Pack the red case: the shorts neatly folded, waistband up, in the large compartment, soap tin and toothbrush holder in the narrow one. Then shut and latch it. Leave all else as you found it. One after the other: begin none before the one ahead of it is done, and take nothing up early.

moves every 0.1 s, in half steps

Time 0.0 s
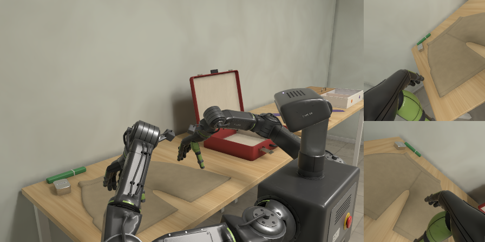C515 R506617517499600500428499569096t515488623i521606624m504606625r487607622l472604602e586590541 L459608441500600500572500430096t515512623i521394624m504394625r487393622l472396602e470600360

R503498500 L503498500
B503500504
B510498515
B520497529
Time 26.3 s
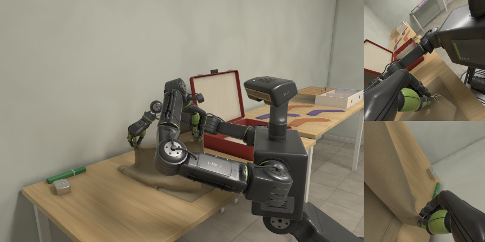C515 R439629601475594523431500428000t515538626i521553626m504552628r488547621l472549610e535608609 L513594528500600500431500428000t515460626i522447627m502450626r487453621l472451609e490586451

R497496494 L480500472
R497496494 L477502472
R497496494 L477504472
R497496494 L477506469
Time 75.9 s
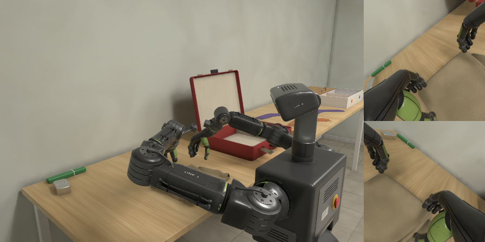C515 R516632569496599488418504557058t515511624i521583625m504584625r488584622l472585609e609612573 L483632534512599504559496419058t515490624i521417625m504416625r487416622l472414609e473586436

R471516551501502499500 L463516540
R471518548501502499500 L465518538499498501500
R473520544503502497500 L468522536499498501500
R476524539503502497500 L472522532499498501500
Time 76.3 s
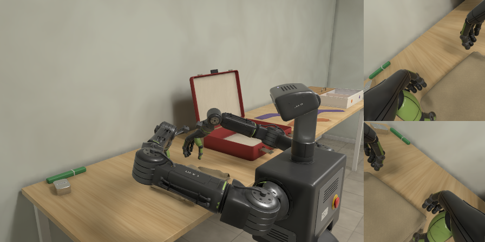C515 R510637580498599488419505558058t515511624i521583625m504584625r488584622l472585609e604613572 L475637543512599503560495420058t515490624i521417625m504416625r487416622l472414609e475590445

R478526535 L475524526499498501500
R482524528501502499500 L479522522499498501500
R490512515 L488514511
hold
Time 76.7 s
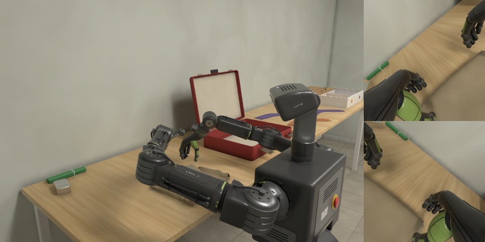C515 R506641586499599489419506558058t515511624i521583625m504584625r488584622l472585609e600615571 L471642547511599501561494421058t515490624i521417625m504416625r487416622l472414609e477593450

R501496499
hold
hold
hold
R497504494 L500504500e503496503
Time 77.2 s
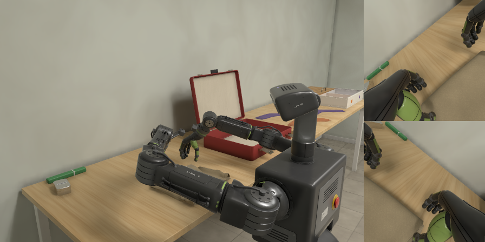C515 R506641586499599489419505559058t515511624i521583625m504584625r488584622l472585609e600615571 L471641547511599502561494421058t515490624i521417625m504416625r487416622l472414609e476593450

R496512490e497498500 L501512499
R495518488e497500500 L501516499
R496518493e496508498 L500520497
R496522493 L500524497
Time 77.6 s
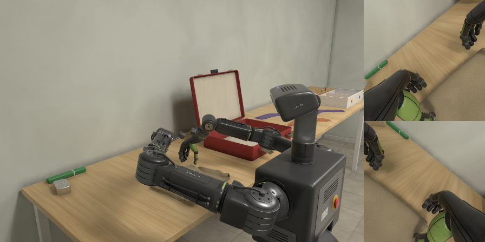C515 R505645584499599489419505559058t515511624i521583625m504584625r488584622l472585609e600616571 L471645547511599501561494421058t515490624i521417625m504416625r487416622l472414609e476594450

R496522493 L500524497
R499526493 L500526497
R499524496 L500524497
R500524497 L501524499
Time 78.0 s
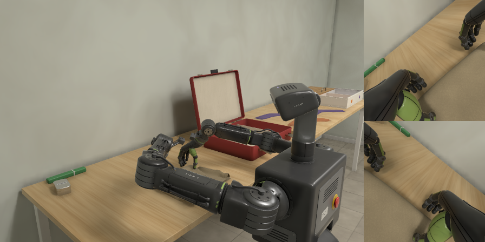C515 R504651583499599489419505559058t515511624i521583625m504584625r488584622l472585609e600619571 L471652547511599501561494421058t515490624i521417625m504416625r487416622l472414609e476597450

R500522497 L501522499
R500520497 L501518499
R500518497 L500514497
L500508497
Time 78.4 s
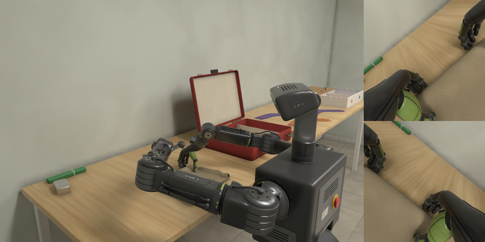C515 R504654583498599489419505559058t515510624i521583625m504583625r488584622l472585609e600620571 L471655547511599502561495421058t515489624i521417625m504416625r487416622l472414609e475599450

hold
L500506500
Rt501500501 Lt501501501
R503514497t501506501i500495500m500495501r500495500l500495500 Lt501494500i500505500m500505500r500505500l500505500
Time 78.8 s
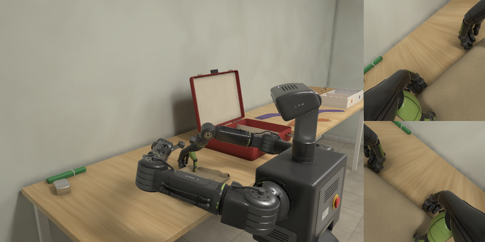C515 R504654583498599489419505559058t514510624i521583625m504583625r488584622l472585609e600620570 L471655547511599501561494421058t515490624i521417625m504416625r487416622l472414609e476599450

R504514496 L502506496t500494500
R506514495t500505500i500495500m500495500r500495500l500495500 L503506494t500495500i500505500m500505500r500505500l500504500
R506514495i500495500m500495500r500495500l500495500 L503506494t500495500i500505500m500505500r500505500l500504500
R506514495t501504500i500495500m500495500r500495500l500495500 L504506496i500505500m500505500r500505500l500504500
